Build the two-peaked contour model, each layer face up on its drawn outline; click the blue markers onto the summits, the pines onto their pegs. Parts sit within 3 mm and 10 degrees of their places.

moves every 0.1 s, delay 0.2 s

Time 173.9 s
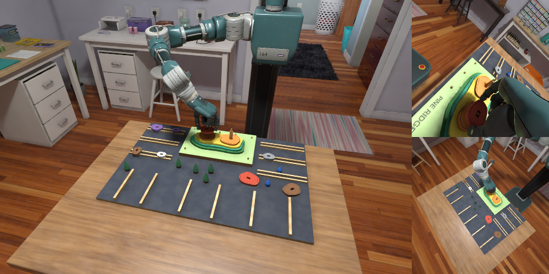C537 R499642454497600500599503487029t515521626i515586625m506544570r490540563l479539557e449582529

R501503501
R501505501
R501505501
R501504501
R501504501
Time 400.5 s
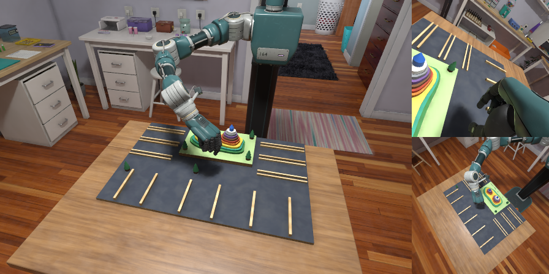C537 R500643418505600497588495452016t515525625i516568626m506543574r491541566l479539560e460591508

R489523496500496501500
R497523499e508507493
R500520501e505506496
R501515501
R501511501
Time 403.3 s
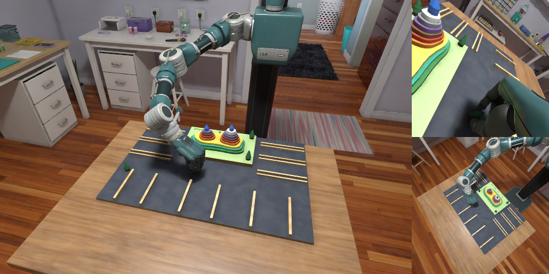C537 R490658414505600497593494463004t515532625i516558626m507544566r490541560l479540554e467597501

R504482507
R506479507
R506474509500499500500
R507471512500498500500
R509470518501496500500
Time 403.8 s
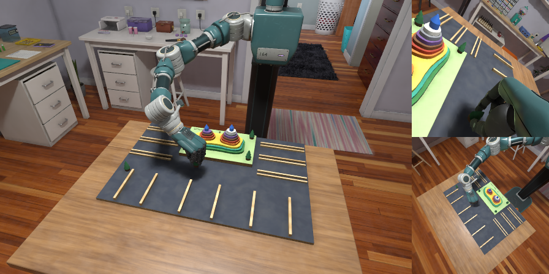C537 R491651416505600497593494463004t515532625i516558626m507544566r490541559l479540554e464594504

R513472524501495500500e488487515
R517478530500494500500e486489519
R519484535500494500500e486492522
R521488537501493500500
R521489537501492500500
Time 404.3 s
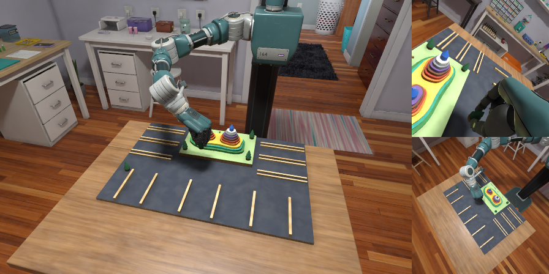C537 R496637426505600497595495469004t515532625i516558626m507544566r490541559l478540554e457588512

R521491537500492500500
R522491537500492500500
R524494536501492500500
R528499533501493500500e495497511
R531505529501493500500
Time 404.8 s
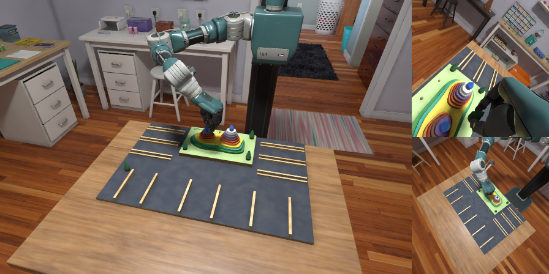C537 R506632445504600498598495482004t515532625i516558626m507544566r490541559l479540554e452586523

R533509526500493500500
R534512523500494499500
R533514520500496499500
R527518516500497500500
R519522512
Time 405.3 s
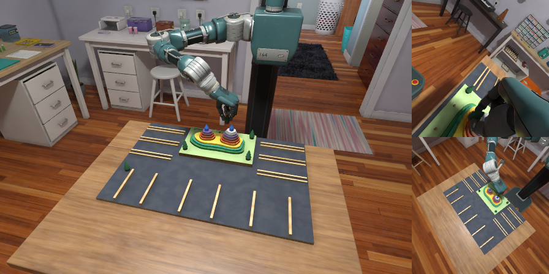C537 R520634458504600499600496493004t515532625i516558626m507544566r490541559l479540554e451587525

R510524506
R504523503
R501520501
R501515501
R501510501
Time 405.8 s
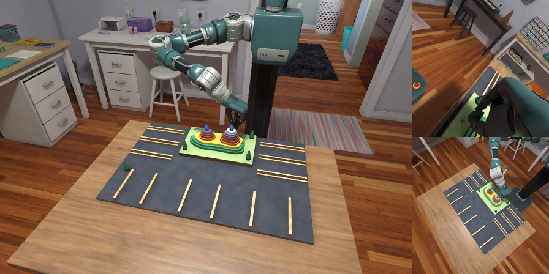C537 R530646464504600499600496496004t515532625i516558626m507544566r490541559l479540554e452591524

R501506501e500499500
hold
hold
hold
hold
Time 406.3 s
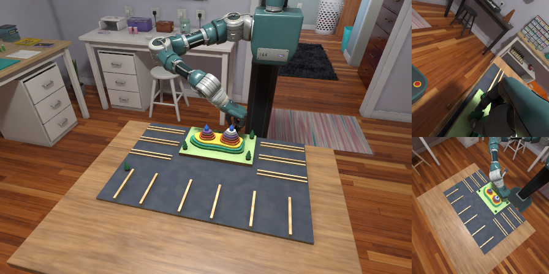C537 R530651464505600499600495496004t515532625i516558626m507544566r490541559l478540554e452593524

R501500501
R501501501
hold
R501501502
R502502502
R502503501
R501503500
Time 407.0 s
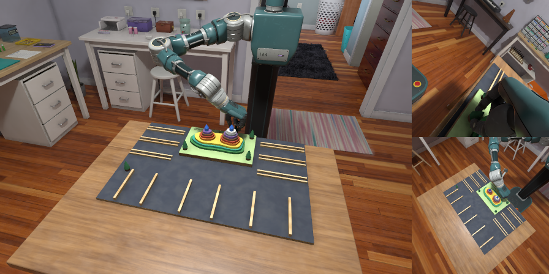C537 R530651464505600499600495496004t515532625i516558626m507544566r490541559l478540554e452593524

R501503500
R501503501
R501503501
R501503500
R501503500
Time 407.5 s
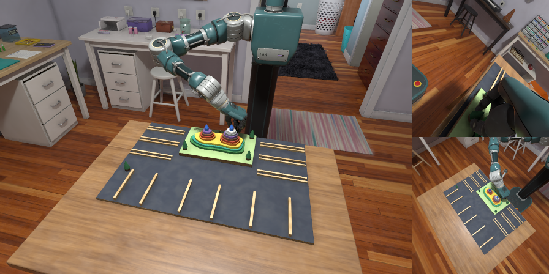C537 R530653464505600499600495496004t515532625i516558626m507544566r490541559l478540554e453594524

R501503501
hold
R501500500
hold
hold
R501500501
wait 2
R500499501
R500498501
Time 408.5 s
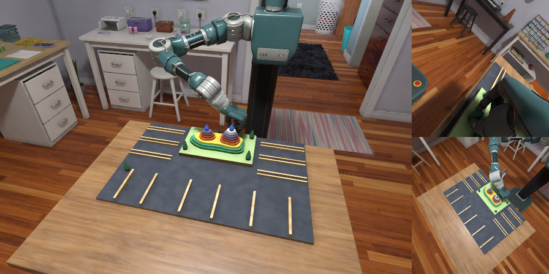C537 R530654464505600499600495496004t515532625i516558626m507544566r490541559l479540554e453594524

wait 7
Rt501504499i501496499
Rt500499500i500499500
Ri500501500
Rt500498500i500501500
Rt500498500i500502500
Rt500497500i499502500
R501499501t500493500i499510499m500500502r500500502l500500502
R501496501m500501504r500498503l501499502
R501492501t500497500i500506499r500498503l501499503
R501488500m500501503r500499503
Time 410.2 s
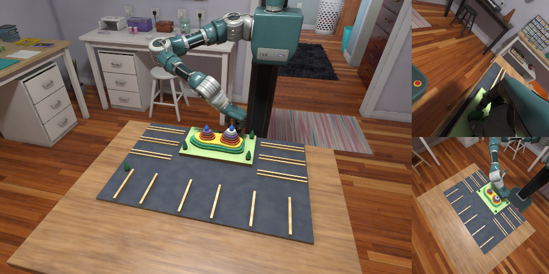C537 R530653464505600499600495496009t515529625i515562627m507544566r490541559l478540554e453594524

R501485500t500501500m500500502l500500502
R502483501i500499500m500500502r500500502l500500502
R502484501r500500502
R502487501m500500502
R501491501r500501501l500500501
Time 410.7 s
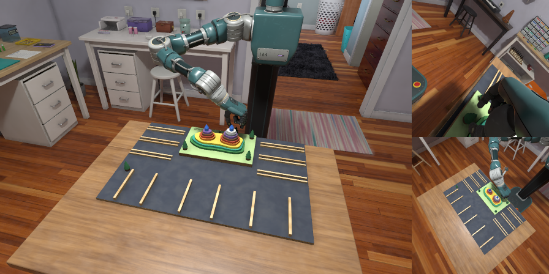C537 R530647464505600499600495496017t515525625i515569626m507544571r490540564l479539558e452592525

R501494501
Rm500499501
hold
hold
R499499501
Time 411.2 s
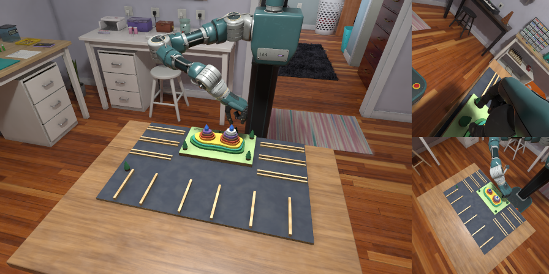C537 R530643464505600499600495496017t515525625i515569626m507544573r490540566l479539560e452590525

R497498501
R493496502
R489494503
R484492504500502500500
R479491505500504500500
R474491505500506500500
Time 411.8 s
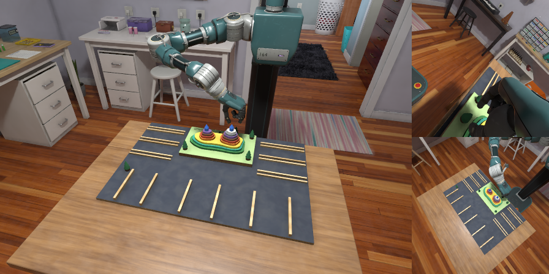C537 R527642465505600499600495496016t515525625i515568626m507543574r490540566l479539560e451589527

R469491505500508500500
R464491503500511500500
R459493501501514500500
R456496498500516500500
R455499496500517500500
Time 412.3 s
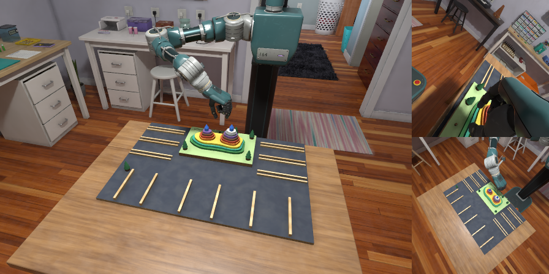C537 R512637467505600498599495484016t515525625i515568626m507543574r490540566l479539560e447586539

R455500496500518501500
R456500495500519500500
R458501492500520500500
R461502487500520500500
R465503482500519501500
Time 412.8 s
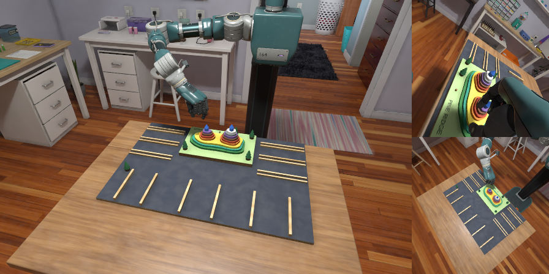C537 R489636465505600497589495455016t515525625i515568626m507543574r490540566l479539560e446582553

R467504479500519501500
R470504476499519501500e500500493
R471504474499520501500e500500490
R472504473499520500500e500501487
R471505473500520500500
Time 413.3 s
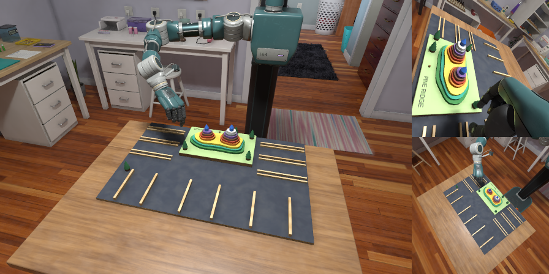C537 R470638456504600496568495427016t515525625i515568626m507543574r490540566l479539560e446581554

R471504473500519501500
R470504472499519501500
R470504471499519501500
R469504470499519501500
R468504469500519501500
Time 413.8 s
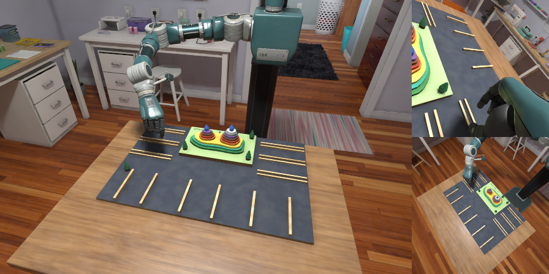C537 R454641441502600495539495408016t515525625i515568626m507543574r490540566l479539560e446583546

R467505469500518500500
R468505469499516500500
R470505471499513501500
R475508475499511501500
R481514481500508501500
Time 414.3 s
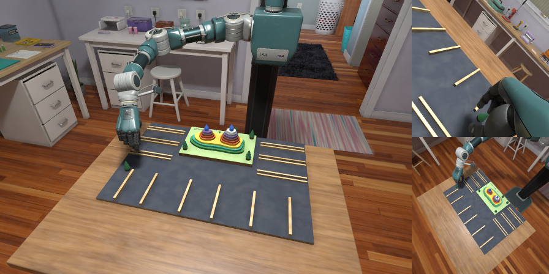C537 R437644425501600495509495401016t515525625i515568626m507543574r490540566l479539560e449586531

R490520490500505501500
R497522497e506508489
R501520501
R501515501
R502511501
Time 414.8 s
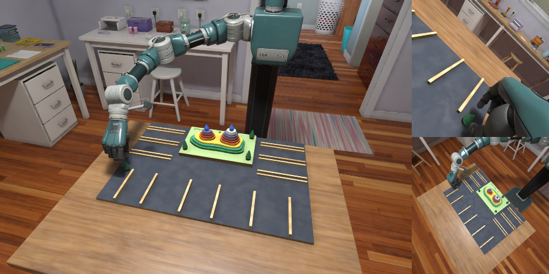C537 R428652417500600495496495400016t515525625i515568626m507543574r490540566l479539560e453590520

R502506501
hold
R502500501
hold
hold
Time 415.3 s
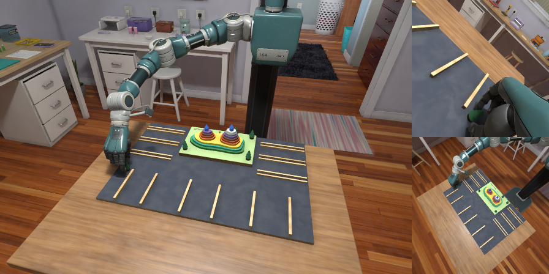C537 R428657417500600494496494400016t515525625i515568626m507543574r490540566l479539560e454592519

hold
hold
R502498501
hold
R502498502
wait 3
R502499501t500506500i500493500
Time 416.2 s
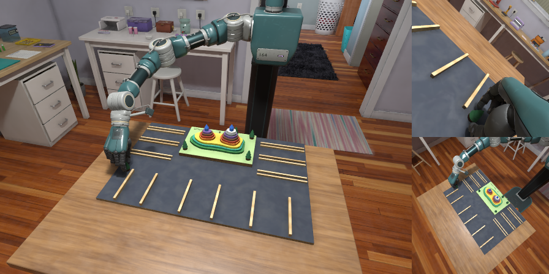C537 R428657417500600494496494400016t515525625i515568626m507543574r490540566l479539560e454592520

hold
Rt500506500i500493500
R502499501t500506500i501493500
Rt500505500i501493500
Rt500501499i501497499
Rt500505498i501493497m500500499r500500499l500500499
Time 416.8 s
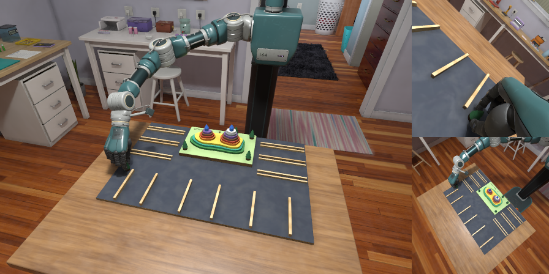C537 R428657417500600494496494400005t515532625i515560626m507543574r490540566l479539560e454592520

Rt501507497i501493497m500500497r500500497l501500497
Rt501508498
Rm500500497r500500497
Rm500500497r500500497l500500498
hold
Rm500500497r500501498l500501498
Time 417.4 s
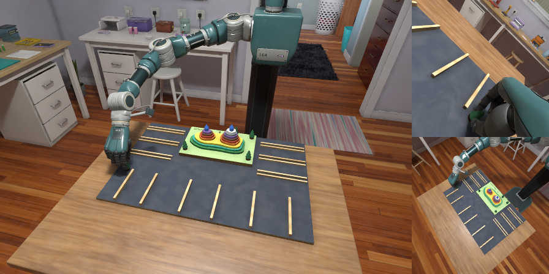C537 R428658417500600494496494400004t515532624i516558626m507544570r490540563l479539557e454592520

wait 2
R502497502m500500499r499501499l500501499
R503495503
R504491504
R505488505
R506483507
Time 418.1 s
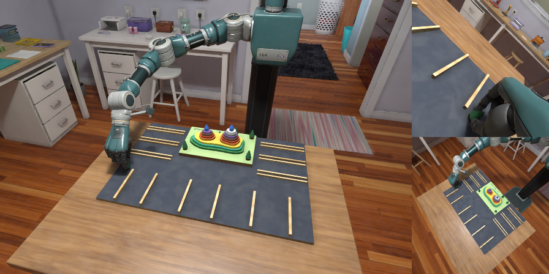C537 R429657417500600494496494400004t515532624i516559626m507544567r490542559l479541554e454592520

R509480509
R513478514
R518479518500499500500
R523484523500496500500
R527490528500493500500
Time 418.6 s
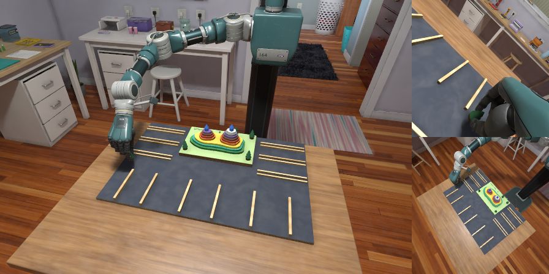C537 R433648422499600494496494400004t515532624i516559626m507544567r490542559l478541554e450588527

R529495531500488500500
R529496532501485500500
R529497531501482500500
R529497529500480499500e497493521
R528498528500479499500
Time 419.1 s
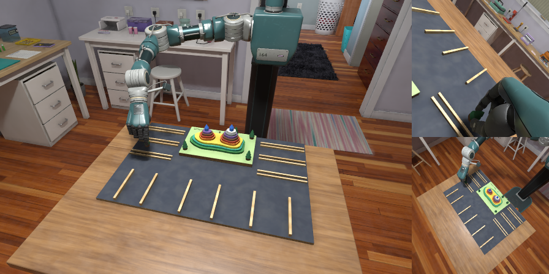C537 R446644436500600494514494401004t515532624i516559626m507544567r490542559l478541554e446584542

R526497527500480499500
R526498526501480500500
R525498525501480500500
R524497524500480500500
R524498525500480500500
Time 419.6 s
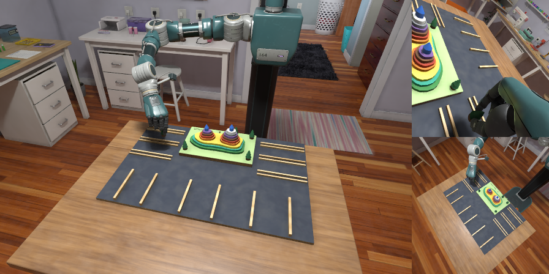C537 R459643450502600495548495412004t515532624i516559626m507544567r490542559l478541554e445581552

R524498525501480500500
R524497524501480499500
R526498523501480499500t502507498r500500499
R529499522500480500500
R534500518500480500500
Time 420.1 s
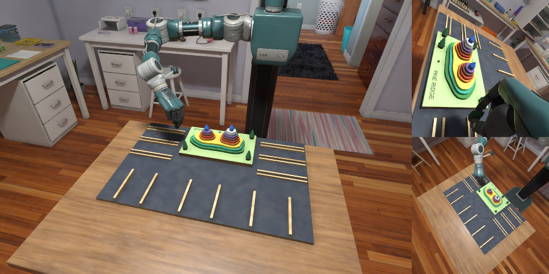C537 R471642462503600496575495434004t515532624i516559626m507544567r490542559l478541554e445580557

R538501514500480500500
R541502507501481500500
R542503502501483500500
R542504499500486500500
R541504499500490500500e502505478
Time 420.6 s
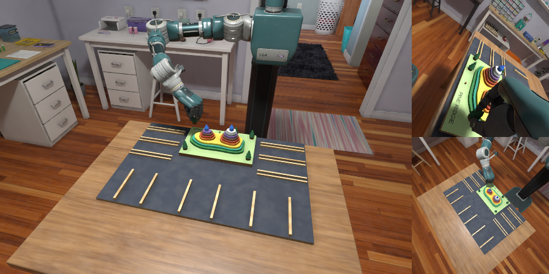C537 R489643469504600498593495464004t516532624i516559626m507544567r490542559l478541554e445581555

R539504500500494500500
R535504500
R529506501
R523507500
R515510500
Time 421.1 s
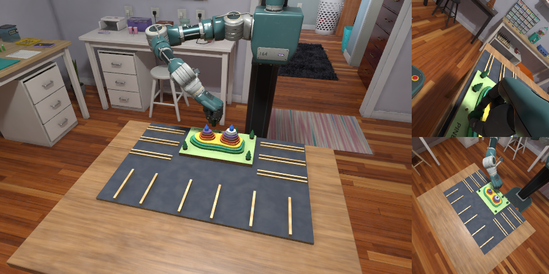C537 R508645468504600498597496476004t516532624i516559626m507544567r490542559l478541554e446585544

R508511501
R503510501
R502506501
hold
R501500501
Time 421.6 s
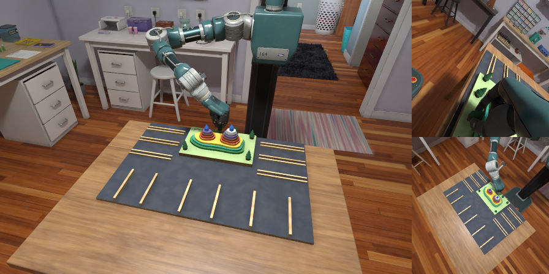C537 R514650468504600498597495476004t516532624i516559626m507544567r490542559l478541554e447588541

hold
hold
hold
R501500500
hold
R501500500
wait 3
R501500501t500507498
hold
R500501500
hold
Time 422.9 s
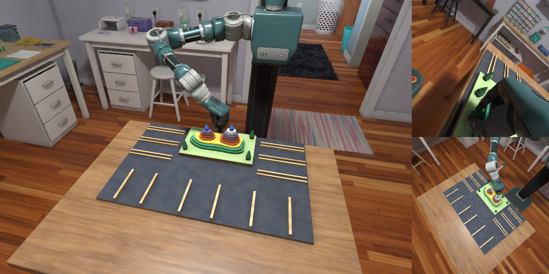C537 R514651468504600498597495476004t516532624i516559626m507544567r490542559l478541554e447588540

R501502500
R501503501
R501504501
R501504501
R501504500
